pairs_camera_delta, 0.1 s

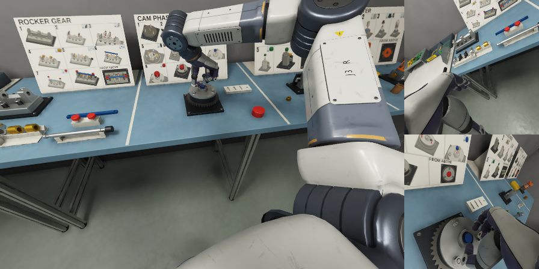R 5 -191 601, 0 70 72, 76 -46 45, 16, tips 17 25 106, 17 69 107, 6 44 74, -10 41 64, -21 39 58. L -522 141 170, 0 70 72, 51 62 -60, 96, tips 15 12 123, 21 -106 124, 4 -106 125, -13 -107 122, -28 -104 102. Base. Head -31 46. Camera 384, 0 -70 -72

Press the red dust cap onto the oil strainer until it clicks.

R: position x=+0 y=-12 z=-12 thumb thumb_x=+0 thumb_y=+0 thumb_z=+0 index index_x=+0 index_y=+0 index_z=+0 middle middle_x=+0 middle_y=+0 middle_z=+0 ring ring_x=+0 ring_y=+0 ring_z=+1 little little_x=+0 little_y=+0 little_z=+1 | L: position x=+0 y=+0 z=+0
